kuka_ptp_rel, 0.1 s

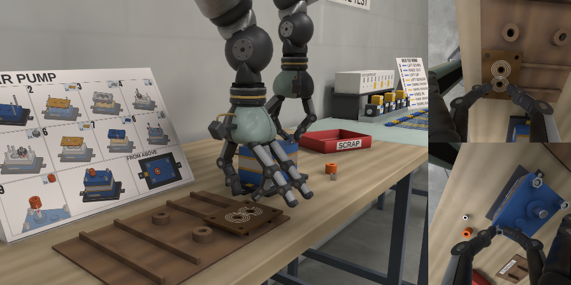R joints 80 18 -107 105 -73 -15 138, 417 -43 114, 1 0 -100, 79 62 1, 7, tips 0 -14 144, 23 104 128, 0 11 146, -23 101 130. L joints 80 47 -123 122 -58 -26 -22, 343 229 66, 0 0 -100, 100 -1 0, 23, tips 0 21 145, 23 -103 129, 0 -20 146, -23 -103 129. Torso joints 925. Base. Camera -32 737 287, 65 -73 -21, -75 -66 -1

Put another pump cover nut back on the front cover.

R: GRIP(0.0)
L: GRIP(23.2)
